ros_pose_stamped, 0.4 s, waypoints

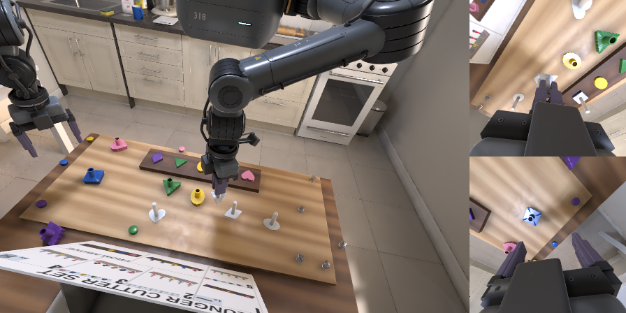R 441 -370 157, 0 0 -100, 77 -64 0, 94. L 458 84 133, 1 0 -100, -84 -54 -1, 10. Base. Camera 828 133 604, -73 -4 -69, -16 98 11
right_pose: {position: {x: 0.4414, y: -0.3699, z: 0.1571}, orientation: {x: 0.906, y: 0.422, z: 0.002, w: 0.000}}
right_gripper: {position: 0.0940}
left_pose: {position: {x: 0.4580, y: 0.0842, z: 0.1334}, orientation: {x: -0.876, y: 0.482, z: -0.003, w: 0.002}}
left_gripper: {position: 0.0102}
base: {forward: 0.0000, left: 0.0000, turn_left: 0.000}

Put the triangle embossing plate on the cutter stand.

right_pose: {position: {x: 0.4409, y: -0.3699, z: 0.1568}, orientation: {x: 0.906, y: 0.422, z: 0.002, w: 0.000}}
left_pose: {position: {x: 0.3590, y: -0.0247, z: 0.1488}, orientation: {x: -0.860, y: 0.510, z: -0.002, w: 0.002}}
left_gripper: {position: 0.0001}
base: {forward: 0.0000, left: -0.0001, turn_left: 0.000}
